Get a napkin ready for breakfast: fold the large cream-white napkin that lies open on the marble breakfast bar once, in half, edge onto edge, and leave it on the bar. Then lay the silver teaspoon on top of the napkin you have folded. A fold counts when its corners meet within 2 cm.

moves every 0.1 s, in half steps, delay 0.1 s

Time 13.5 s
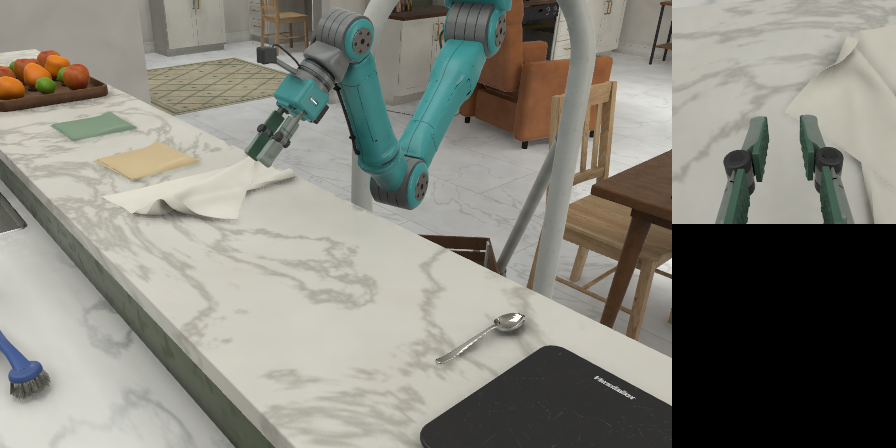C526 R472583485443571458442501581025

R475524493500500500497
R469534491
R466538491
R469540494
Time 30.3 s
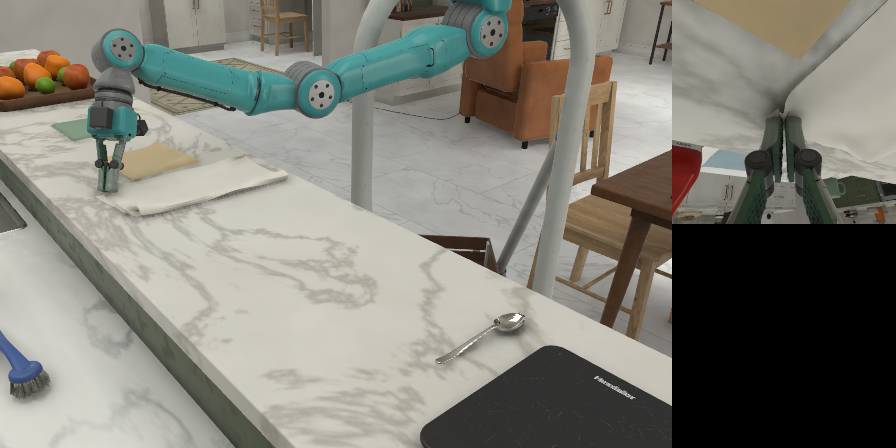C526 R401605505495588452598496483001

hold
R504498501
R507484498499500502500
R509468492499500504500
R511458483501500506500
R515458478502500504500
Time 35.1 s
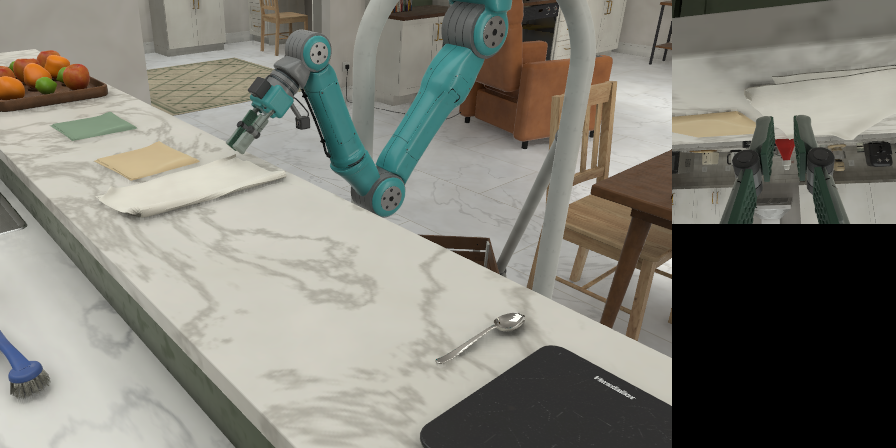C526 R454599543441569458558499418015

R499500504
hold
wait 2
R501508506
R499518507
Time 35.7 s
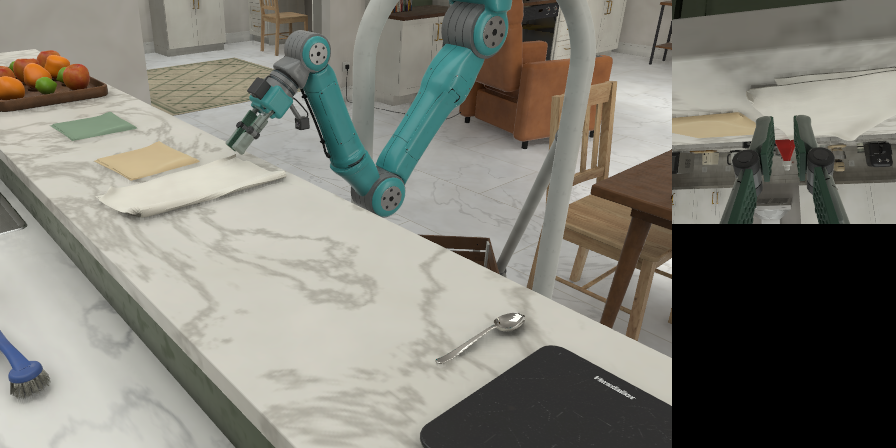C526 R453599544441569458558499418015

R496516512
R491510518
R489506520
R493506515
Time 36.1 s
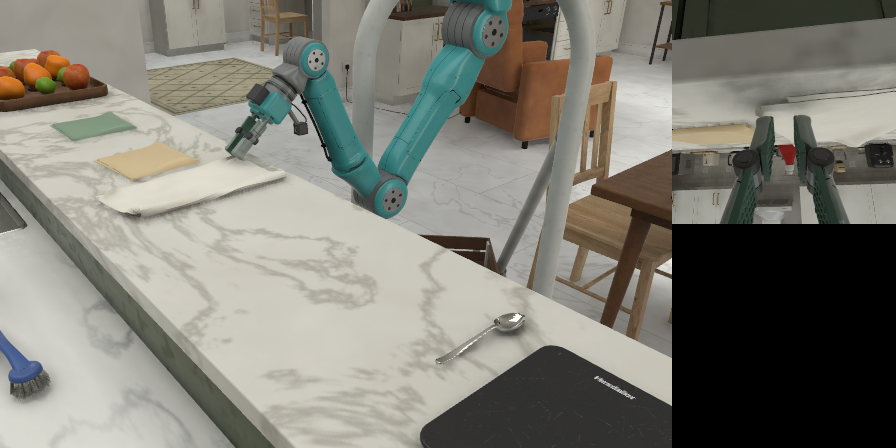C526 R452603546441569458558499418015

R495508509
R498508506
hold
R500504503
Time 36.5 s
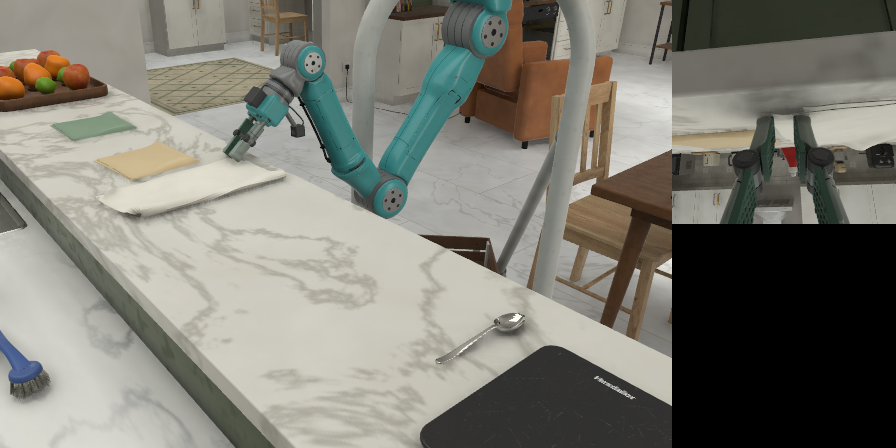C526 R451604548441569457558499418015

hold
hold
R502504501500502500492
R504504498501502498492
R505504497501500498492
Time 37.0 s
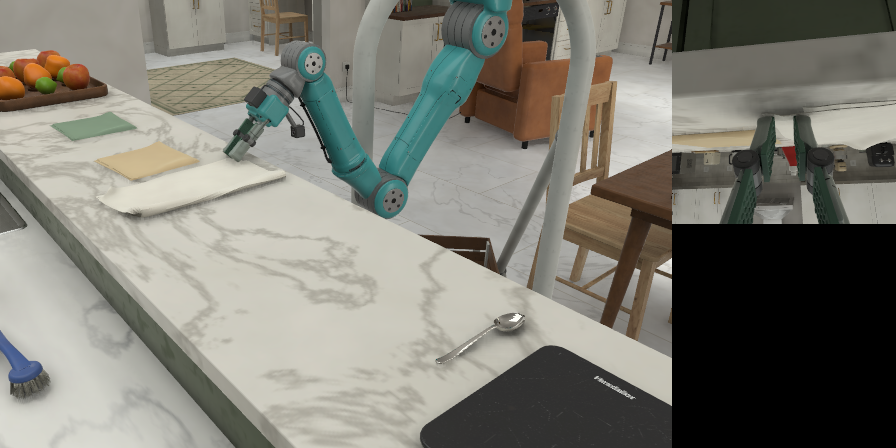C526 R451604548440568458557499418015

R505504497501500498493
R504504498
R502504497
R501504498500498500495
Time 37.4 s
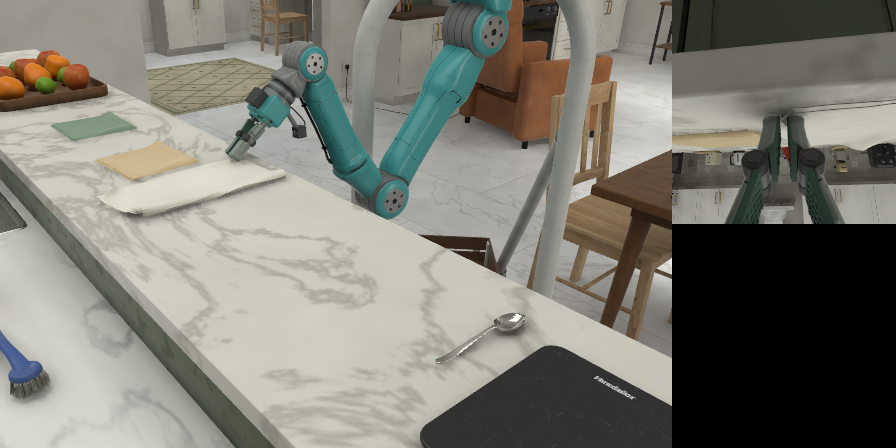C526 R452604547441569458557499418005

R503504500
hold
hold
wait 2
R504490498
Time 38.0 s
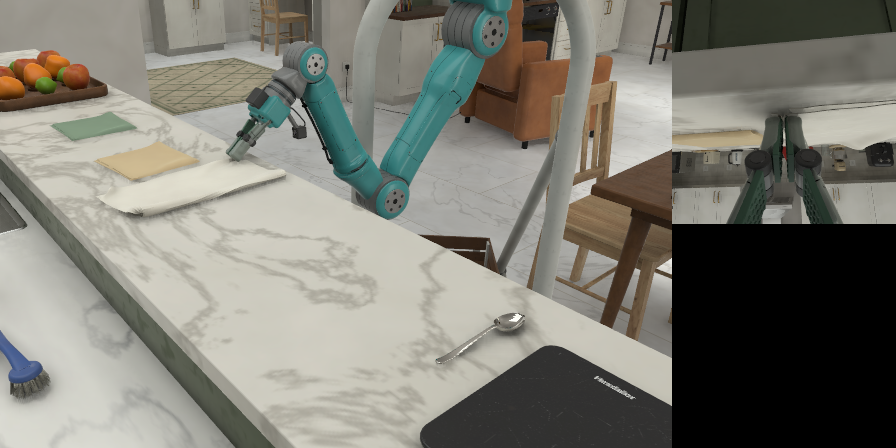C526 R452604547441568457558499418001

R509478495500500500500
R513466490500500503500
R517462488499500504500
R524466483
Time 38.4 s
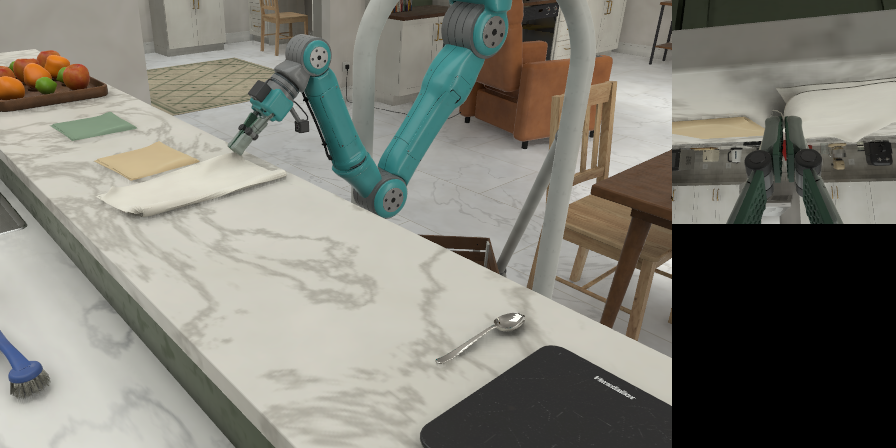C526 R454599544440567457558500418001

R526476480
R519498489501500498500
R509518502502500497500
R499526507
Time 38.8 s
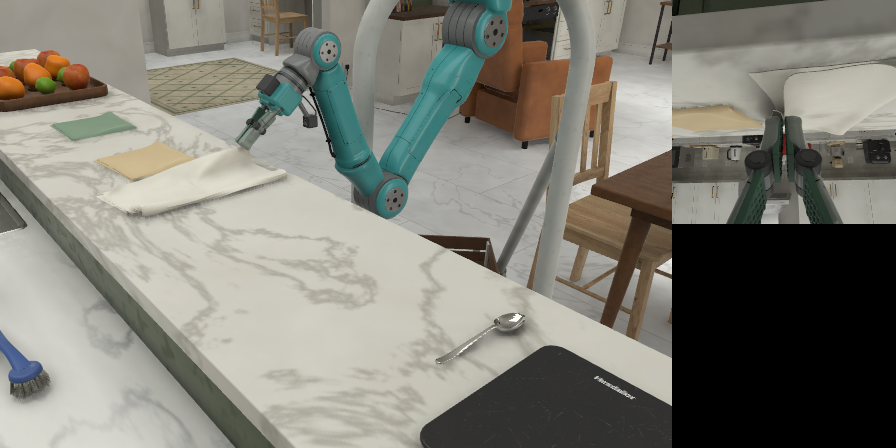C526 R458598542440568458557500418001

R495524509
R498520509
R499514507
R499506504
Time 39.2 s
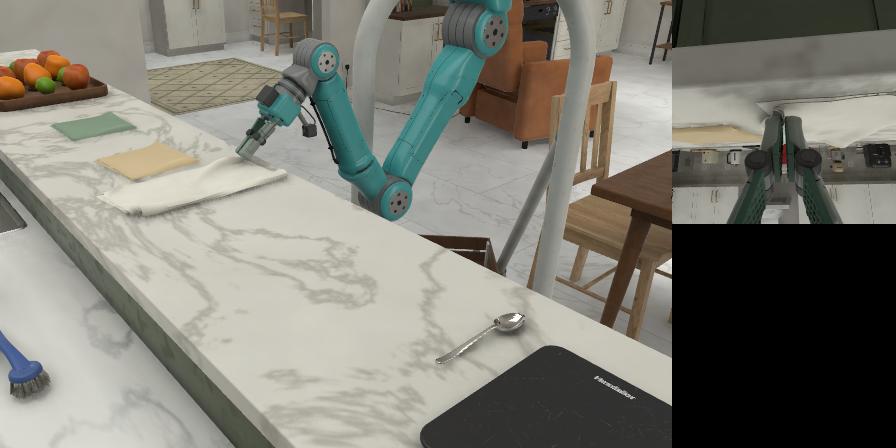C526 R457603543440568458558500418001

hold
hold
hold
R502498501501500498514
hold
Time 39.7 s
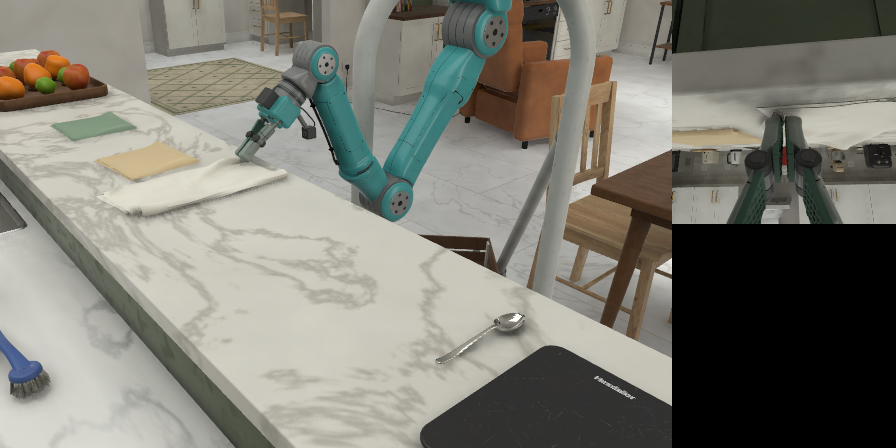C526 R457604543440569458558500418001

hold
hold
hold
hold
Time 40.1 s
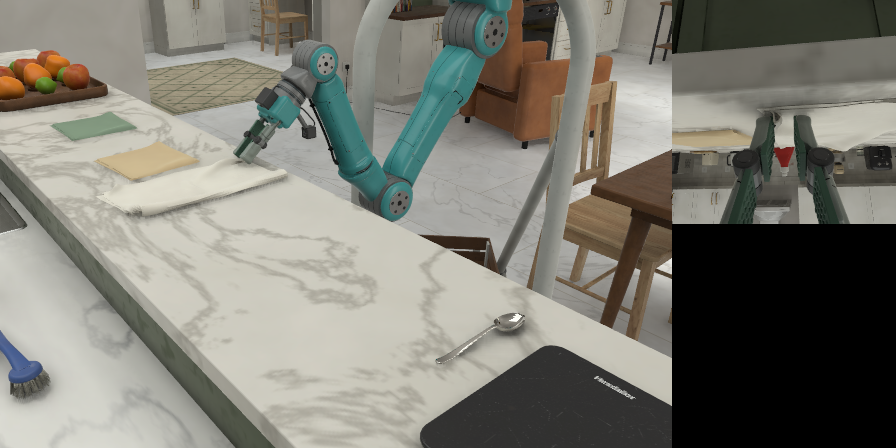C526 R457604543441569459558500418015

R502486501499500502500
R503468500498498506500
R507450488503490512500
R513434467512480520500
R524428440522470527503
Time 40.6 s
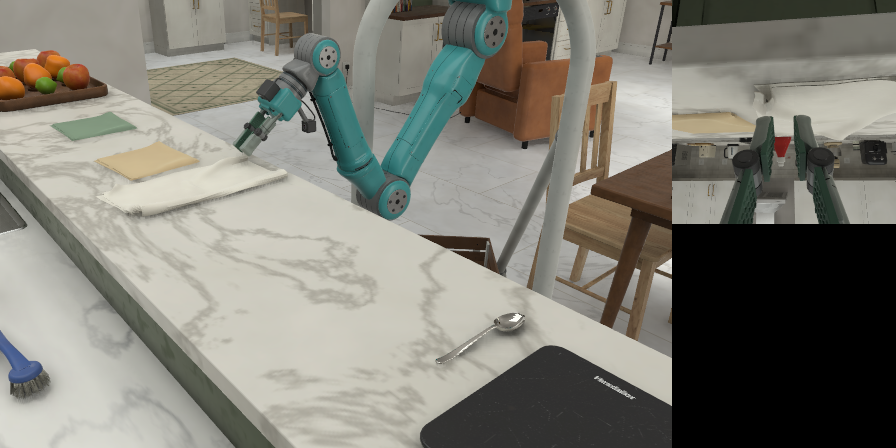C526 R458596541439566457562506422016

R540432414532462533500
R555440398539454538506
R564448393543452539500
R572456393545452540500
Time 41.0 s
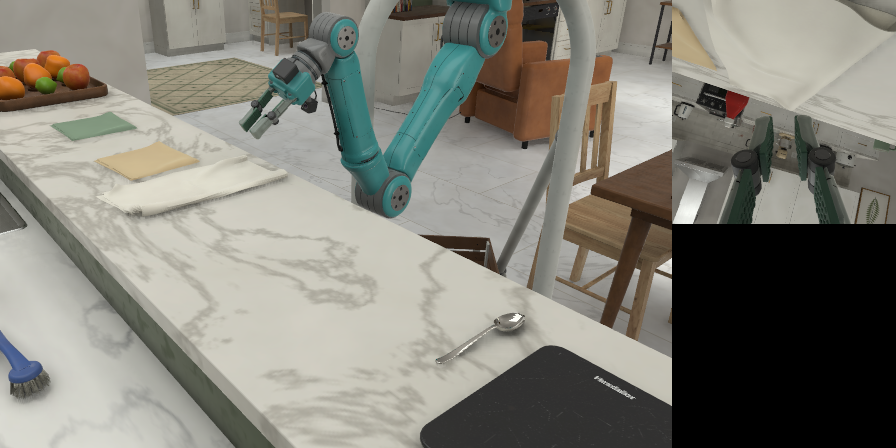C526 R467582520436561453576542450022

R577464393546452539500
R577472390544452538504
R574478388544454535500
R571482385544456535500
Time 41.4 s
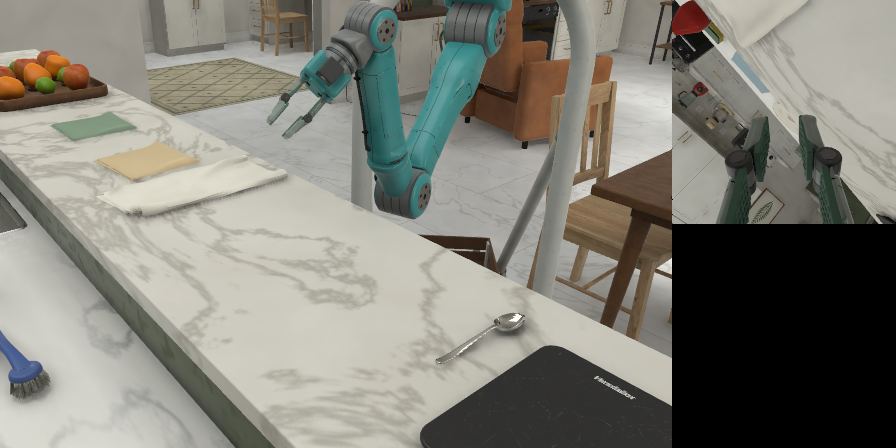C526 R483575495436560451569573499026

R569488384545458533500
R568492383544460532500
R569496384542460531500
R571502385542460531503
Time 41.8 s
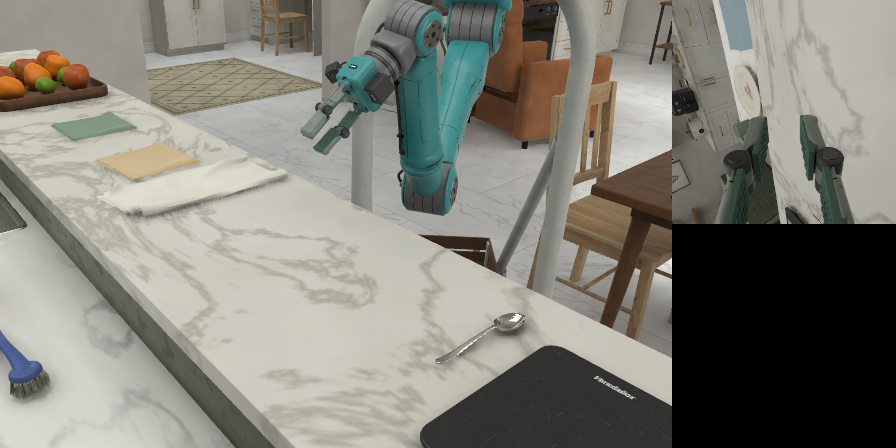C526 R497573472437561452546579540026

R572504386542460531500
R577508390542460531500
R579514394540460529500
R584518398540458529500
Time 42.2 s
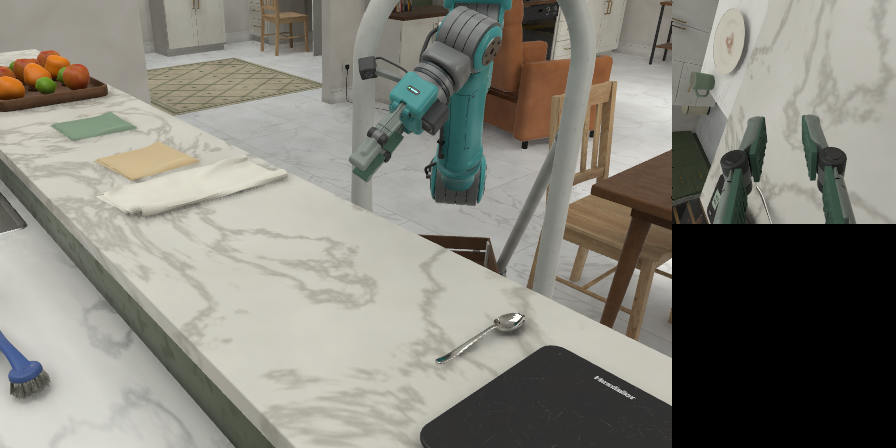C526 R513575446436562454511566574029

R588522401541458532500
R592526407541458532500
R592530412540458529500
R588530424537462527500
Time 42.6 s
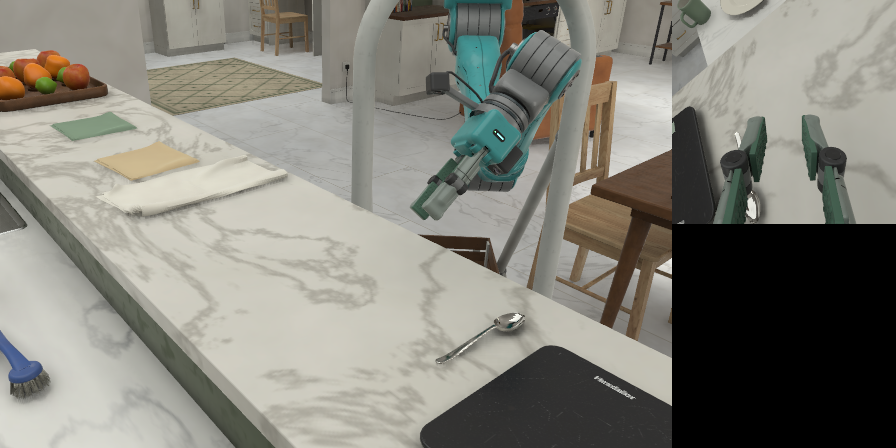C526 R533580423436562455472536589029

R580530441531466525500
R564524458524472519500
R544518474516480512500
R524510486509488507500
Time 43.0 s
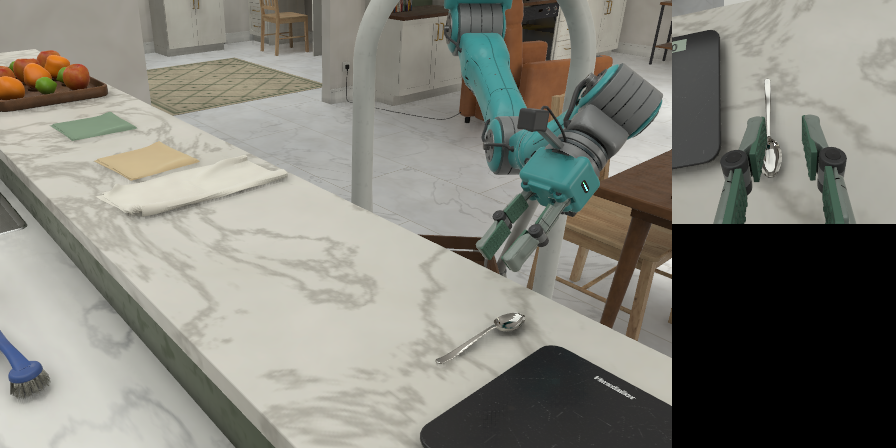C526 R552587408436561454444504583029

hold
hold
hold
R499498502
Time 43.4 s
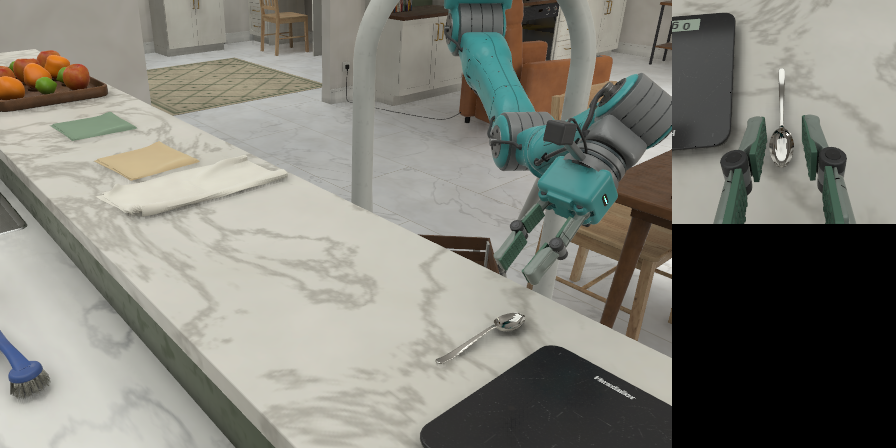C526 R554588406436561454441500581029

hold
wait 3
R498496503
hold
R498496503
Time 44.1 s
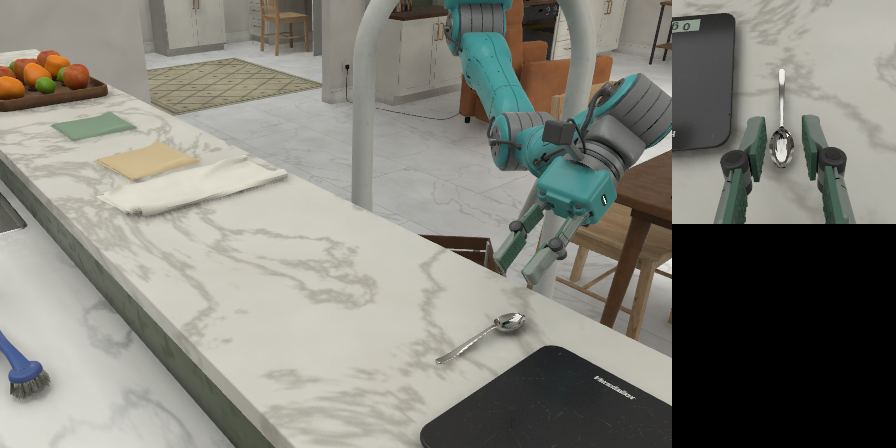C526 R554588406436561454441500581029

hold
hold
R485506490501498498500
R469514478501496498500
R460520473501496498500
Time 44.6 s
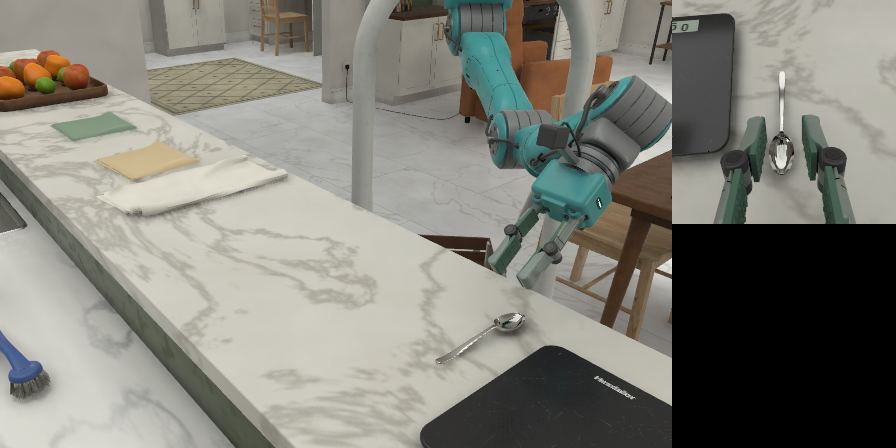C526 R551590404437562454441500581029

R460524471501496498497
R460528471501496498500
R464530474500494497500
R472532480500496497500
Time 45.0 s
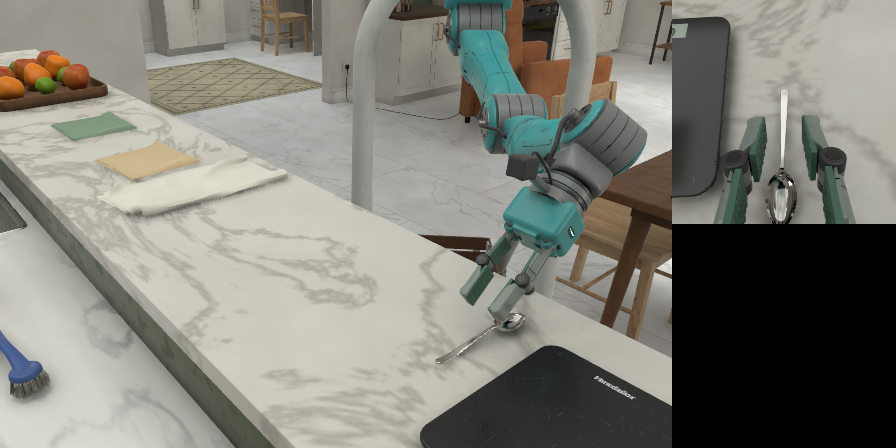C526 R541597397439563452438500579026

R478534485
R487528490498498499500
R492522497
R497510500500498500500
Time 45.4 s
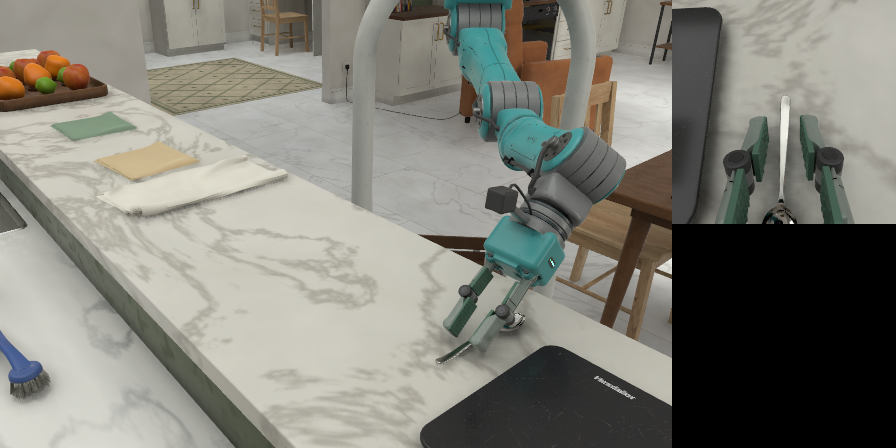C526 R538604394440564452437500578026

hold
hold
R499496504500500500474
hold
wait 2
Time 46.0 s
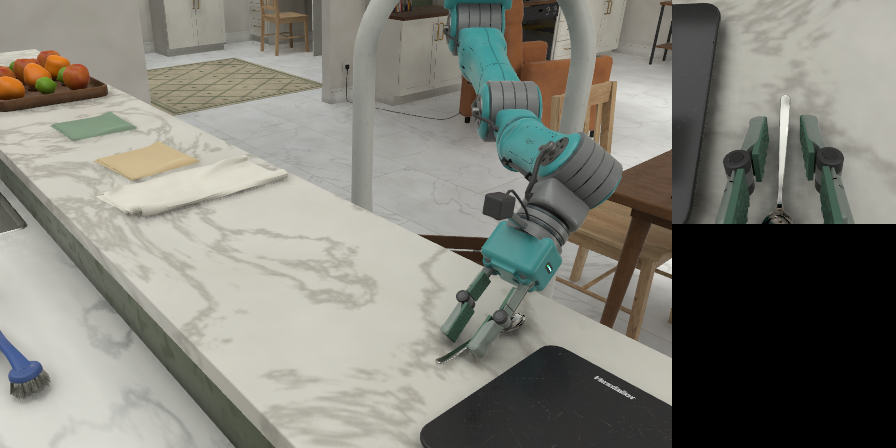C526 R538605394440564452437500578026

hold
hold
hold
hold
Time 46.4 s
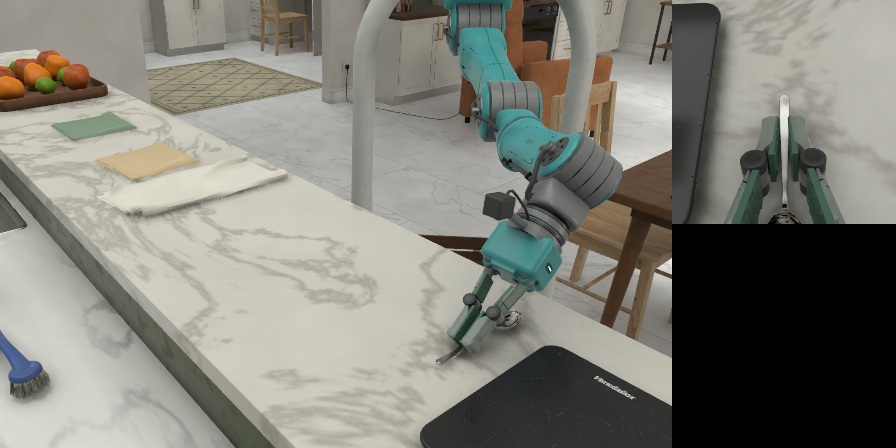C526 R538605394440564452437500578006

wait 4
R502496504
hold
hold
R500496503
hold
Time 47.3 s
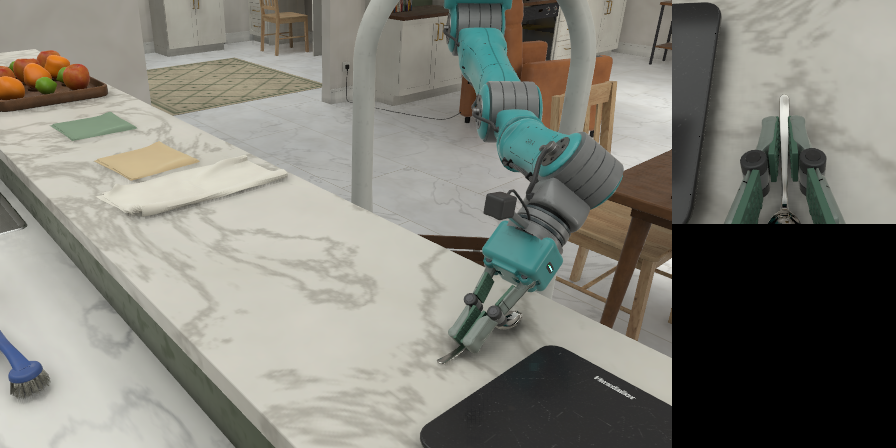C526 R538604394440564452437500578006

R499494504
R497480508
R493460512
R480448525500502500500
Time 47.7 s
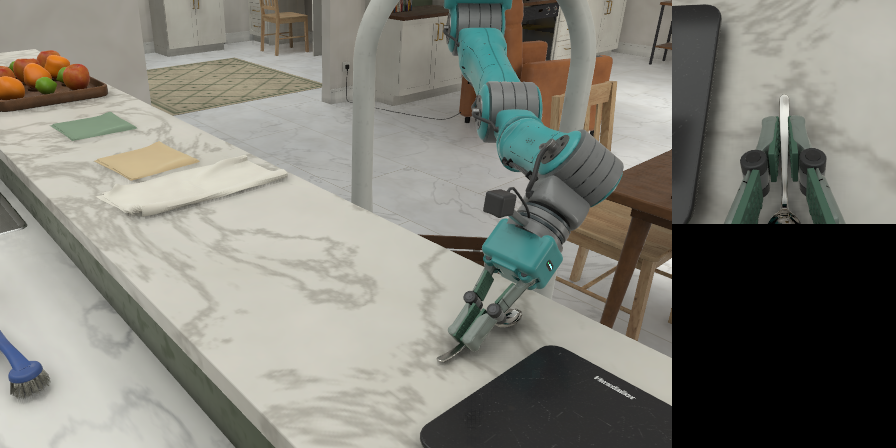C526 R537602395440564451437500578006

R465446541
R451454556500504500500
R445462563
R437470570500506500500
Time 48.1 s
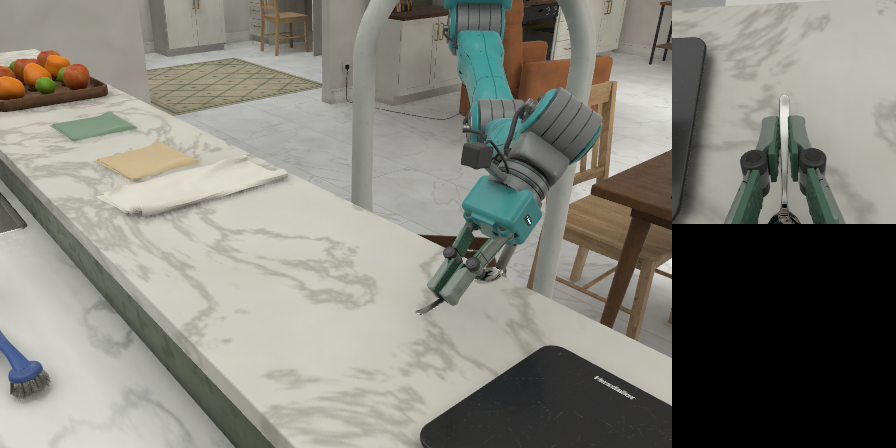C526 R531592402440564452438500578006

R433476575
R429482579502506501500
R427486583502506501500
R423488584503506500500
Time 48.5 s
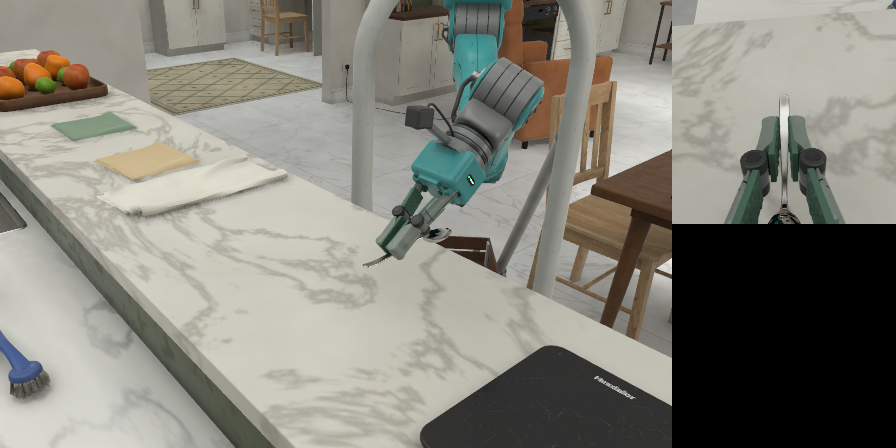C526 R515586421438564454441501581006

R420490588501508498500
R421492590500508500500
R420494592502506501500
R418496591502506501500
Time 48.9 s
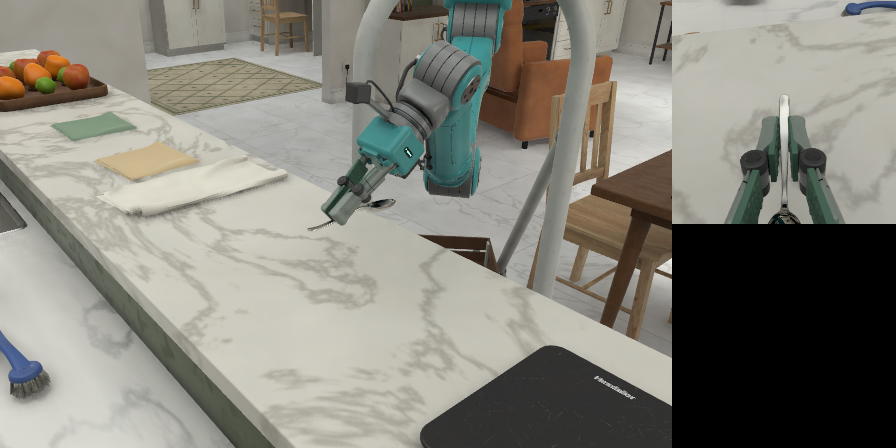C526 R498585440436564457444501583006

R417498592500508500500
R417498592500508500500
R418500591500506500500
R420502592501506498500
